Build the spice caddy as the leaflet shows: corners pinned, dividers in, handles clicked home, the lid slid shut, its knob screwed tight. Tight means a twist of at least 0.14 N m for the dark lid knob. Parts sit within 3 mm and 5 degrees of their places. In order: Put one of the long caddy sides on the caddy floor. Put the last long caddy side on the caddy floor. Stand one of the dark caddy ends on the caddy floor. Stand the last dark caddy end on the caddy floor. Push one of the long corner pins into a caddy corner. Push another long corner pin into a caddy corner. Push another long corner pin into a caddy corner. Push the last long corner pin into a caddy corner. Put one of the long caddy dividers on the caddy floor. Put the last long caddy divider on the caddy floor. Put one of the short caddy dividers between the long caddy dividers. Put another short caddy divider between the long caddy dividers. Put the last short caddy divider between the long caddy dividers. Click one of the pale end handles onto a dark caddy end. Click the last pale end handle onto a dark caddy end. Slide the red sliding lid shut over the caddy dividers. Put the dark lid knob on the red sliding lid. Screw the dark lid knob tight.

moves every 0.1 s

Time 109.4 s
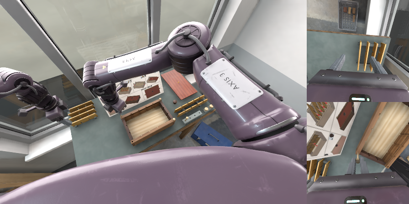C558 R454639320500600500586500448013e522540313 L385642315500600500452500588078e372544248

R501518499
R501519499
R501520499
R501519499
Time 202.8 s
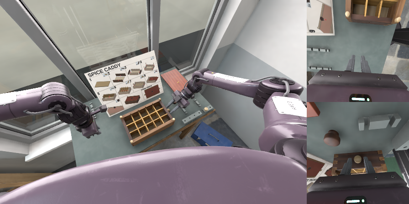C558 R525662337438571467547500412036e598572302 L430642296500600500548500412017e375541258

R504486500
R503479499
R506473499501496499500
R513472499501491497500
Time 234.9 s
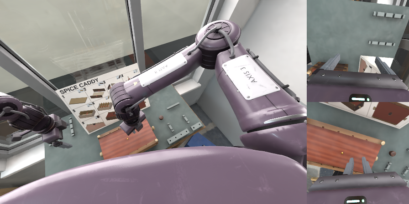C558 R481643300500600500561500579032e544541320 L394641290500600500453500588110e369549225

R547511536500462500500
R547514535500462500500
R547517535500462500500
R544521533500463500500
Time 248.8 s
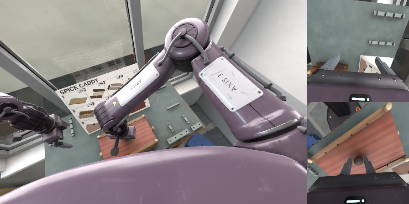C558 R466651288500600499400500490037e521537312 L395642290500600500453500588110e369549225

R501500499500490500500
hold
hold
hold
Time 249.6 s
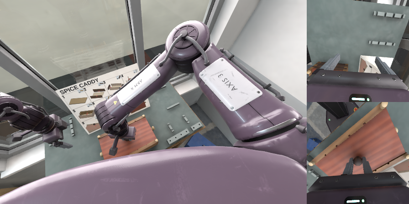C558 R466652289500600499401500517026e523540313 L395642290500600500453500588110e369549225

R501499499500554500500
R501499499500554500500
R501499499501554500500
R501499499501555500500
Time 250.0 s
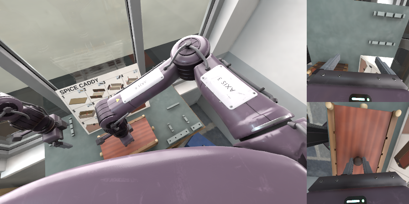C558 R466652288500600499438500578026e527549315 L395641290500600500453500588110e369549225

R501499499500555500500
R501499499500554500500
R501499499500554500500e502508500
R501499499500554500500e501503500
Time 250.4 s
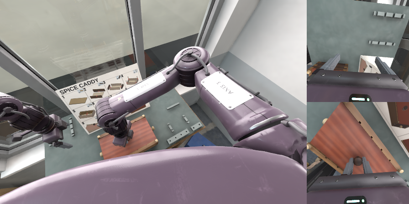C558 R466652289499600500528500596026e529556316 L395642290500600500453500588110e369549225

R501499499500554500500e498502499
R501499499500555500500e498501499
R501499499500555500500e497498499
R501499499500554500500e498501499
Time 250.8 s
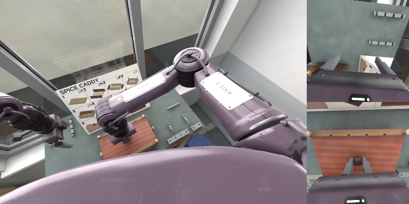C558 R466652289500600500590500543026e529556315 L395642290500600500453500588110e369549225

R501499499500554500500e497499499
R501499499500555500500e497499499
R501499499500555500500e497499499
R502499499500554500500e497499499
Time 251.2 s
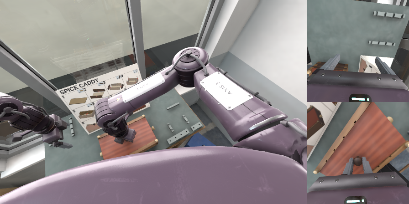C558 R466652289500600501592500461026e528556315 L395642290500600500453500588110e369549225

R502498499500554500500e500500500
R502498499500555500500e500500500
R501499499500555500500e500500500
R501499499500554500500e497498499
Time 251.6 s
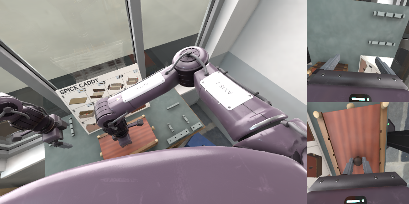C558 R466652289501600500542500409026e528556315 L395641290500600500453500588110e369549225

R501499499500554500500e498501499
R501499499500554500500e500500500
R501499499500555500500e501503500
R501498499500555500500
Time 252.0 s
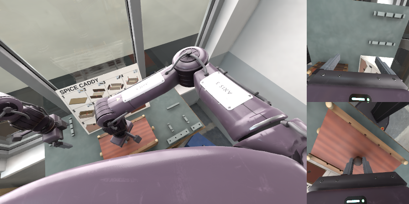C558 R466652289501600500451500413026e528556315 L395642290500600500453500588110e369549225

R502498499500551500515e505513500
R502499499500531500511
hold
hold
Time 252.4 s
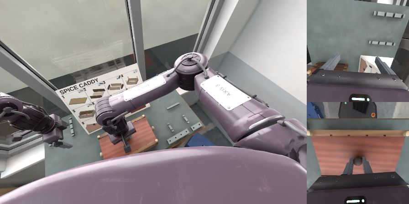C558 R466652288501600499416500446029e530560315 L395641290500600500453500588110e369549225

hold
hold
hold
hold
R501499499500477500500
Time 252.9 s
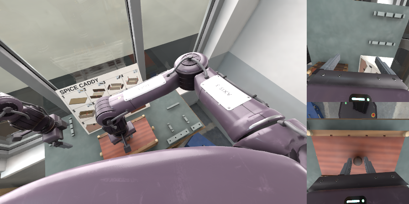C558 R466651289501600499416500445037e530560315 L395641290500600500453500588110e369549225

R501499499500453500500
R501500499500446500500e492483499
R501500499500446500500
R501499499500446500500e492480498
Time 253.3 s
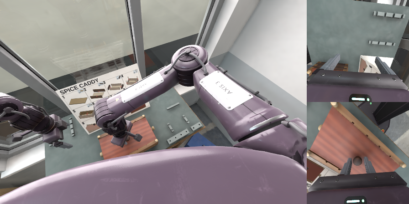C558 R466652289501600500468500405037e527554315 L395642290500600500453500588110e369549225

R502499500500445500500
R501499500500445501500
R501499499500446501500
R501499499501446500500e489480494
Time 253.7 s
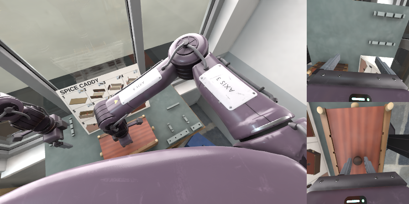C558 R466652289500600500559500419037e524546314 L395642290500600500453500588110e369549226

R501500499501446500500e493485496
R501499499500446500500e497493498
R501499500500446500500e500499500
R501499500500445500500e500501500
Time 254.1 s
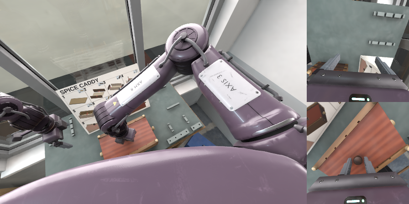C558 R466652289500600501599500489037e522541313 L395642290500600500453500588110e369549226

R502500499500445500500e500500500
R501499499500446501500e502500501
R501499499500446500500e500501500
R501500499500445500500e498501499
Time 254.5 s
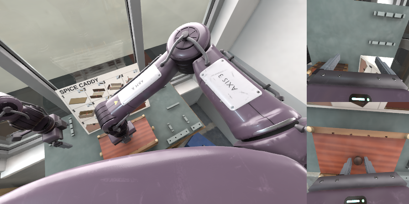C558 R466651289499600501574500567037e523540313 L395641290500600500453500588110e369549225

R501500499500446500500e501501501
R501500499500446500500e500498500
R501499499500446501500e499499499
R501499499500445501500e500500500
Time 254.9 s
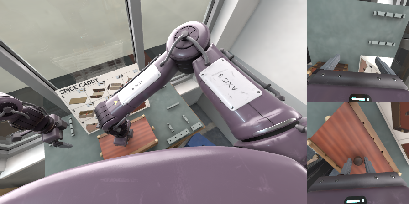C558 R466651289499600500499500600037e523540313 L395641290500600500453500588110e369549225

R501499499500446500500e498500499
R502500499500446500500e498503499
R502500499500445500500e498501499
R501499499500445500500e498499499
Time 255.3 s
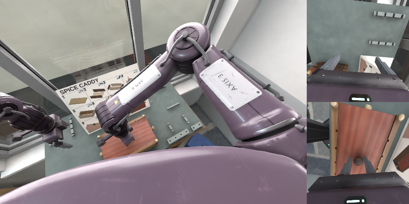C558 R466652289500600499425501566037e523540313 L395642290500600500453500588110e369549225

R501499499500446500500e498502499
R501499499500446500500
R502500499500449501463e493489495
R501499499500469501500
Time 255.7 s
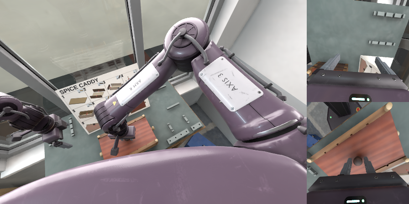C558 R466652288500600499401500489037e521537312 L395641290500600500453500588110e369549225

R501499499500490500500
hold
hold
hold
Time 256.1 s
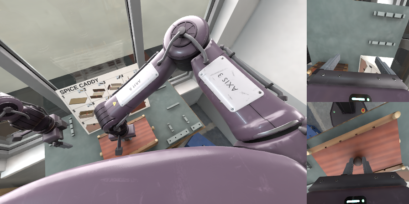C558 R466652288500600499402500481026e521537312 L395642290500600500453500588110e369549225

R502500499500504500500
R501500499500523500500
R501500500500544500500
R501500500500553500500
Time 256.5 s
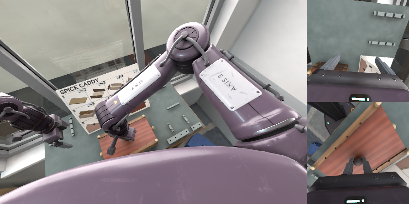C558 R466652289500600499403500526026e523540313 L395642290500600500453500588110e369549226

R501500499500555500500
R501500499500555500500
R501499499500554500500
R502499499500554500500
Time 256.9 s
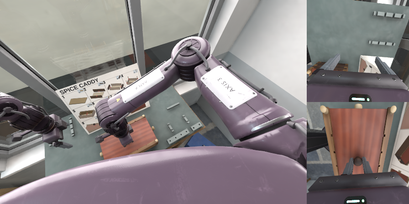C558 R466652289499600499455500589026e527549315 L395641290500600500453500588110e369549225

R501500499500555500500
R501499499500555500500
R501499499500554500500e504514500
R501499499500554500500e499505499
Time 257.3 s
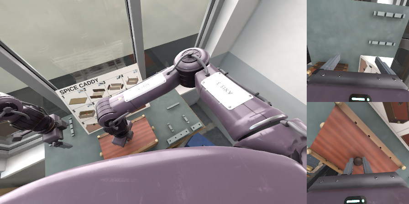C558 R466652289499600500527500596026e529557316 L395641290500600500453500588110e369549225

R501499499500555500500e499497500
R501499498500554500500e497499499
R501499498500554500500e497499499
R501499498500554501500e498501499
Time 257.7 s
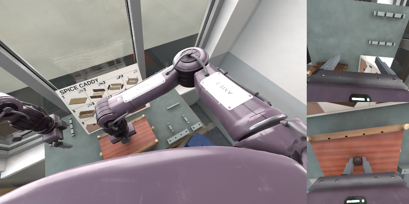C558 R466652289500600501594500534026e529556315 L395642290500600500453500588110e369549225

R501499498500554501500e497498499
R501499498500555500500e497499499
R501499498500555501500e497499499
R501499499500554501500e499498500
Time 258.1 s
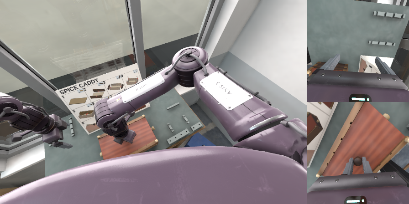C558 R466652289501600501588500453026e528555315 L395641290500600500453500588110e369549225

R501499499500554501500e500500500
R501499499500555500500e500500500
R501499499500555500500e498501499
R501499499500554500500e500499500
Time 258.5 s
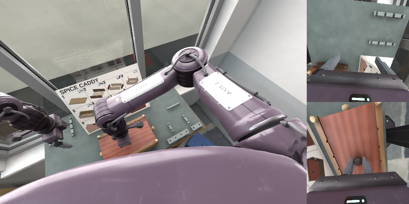C558 R466652288501600501523500403026e528556315 L395641290500600500453500588110e369549225

R502499499500554500500e500500500
R502499499500555500500e500500500
R501499499500555500500e501503500
R501499499500554500500
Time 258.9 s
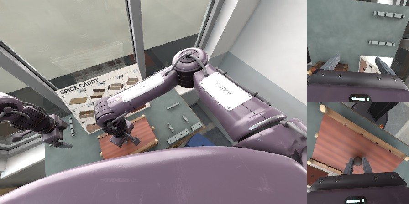C558 R466652288501600499443500418026e528556315 L395642290500600500453500588110e369549225

R501499499500550500514
R501499499500531500511
R501499499500511500500
hold
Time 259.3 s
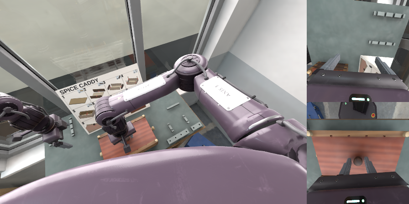C558 R466652288501600499416500446040e530561315 L395642290500600500453500588110e369549225

hold
hold
hold
hold
R502499500500476500500e495489500
